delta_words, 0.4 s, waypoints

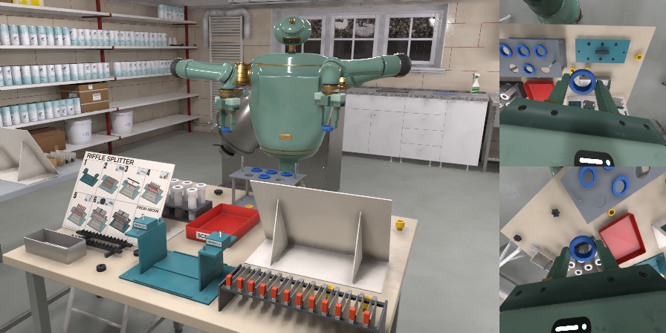R -89 319 1726, -1 100 0, 68 1 -73, 49. L 308 290 1636, 0 100 0, 79 0 -62, 48. Base. Camera 663, 0 27 96, 100 -1 0

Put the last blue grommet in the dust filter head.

R right 82 down 82 near 10 cw 18 close 6 L right 0 close 5 B500500500
